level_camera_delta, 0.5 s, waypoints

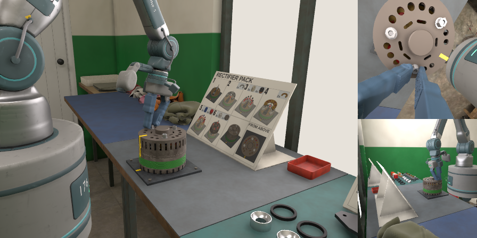R -98 267 877, -19 97 -17, -72 -26 -64, 11. Camera 399, 0 27 96, 100 0 0

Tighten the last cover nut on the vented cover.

R502502502501542500497
